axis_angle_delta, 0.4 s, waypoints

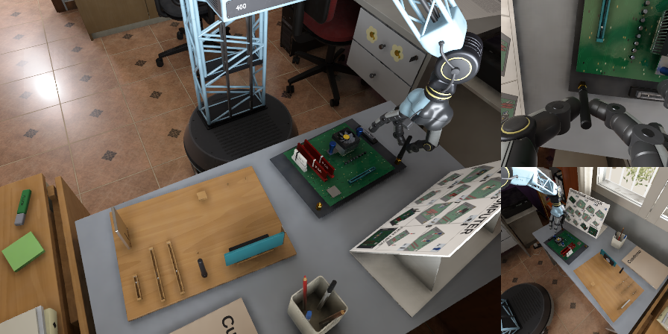R 782 155 843, -4 -1 -100, -98 -17 4, 6, tips 0 -16 175, 30 94 176, 0 14 178, -30 94 176. Camera 1146 -508 1552, -55 27 -79, 45 89 -1

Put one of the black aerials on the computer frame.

position: 0.0 0.0 -0.5; gripper: 0.0; thumb: 0.0 1.0 -0.4; index: 0.0 0.0 0.0; middle: 0.0 -1.7 -0.7; ring: 0.0 0.0 0.0
